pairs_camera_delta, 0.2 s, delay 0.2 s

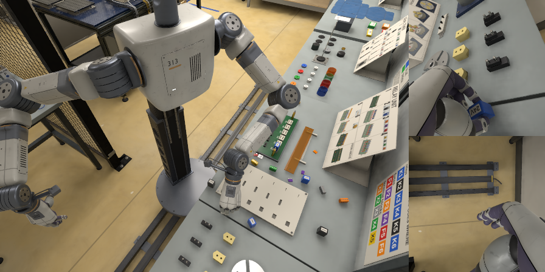R -557 260 844, -20 -7 98, 23 97 12, 96, tips 15 -12 123, 21 106 124, 4 106 125, -13 107 122, -28 104 102. L 82 287 893, 2 64 77, 21 -76 62, 8, tips 15 -29 124, 16 -62 125, 6 -44 74, -10 -40 65, -21 -39 59. Base. Camera 910, -2 -63 -78

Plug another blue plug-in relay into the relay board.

R: position x=+0 y=+0 z=+0 thumb thumb_x=+0 thumb_y=+0 thumb_z=+0 | L: position x=+0 y=-6 z=-8 grip=-8 thumb thumb_x=+1 thumb_y=-13 thumb_z=-4 index index_x=+2 index_y=+11 index_z=-3 middle middle_x=+0 middle_y=+0 middle_z=-5 ring ring_x=+0 ring_y=+0 ring_z=-5 little little_x=+1 little_y=+0 little_z=-3 | base forward=+0 left=+0 turn_left=+0.0
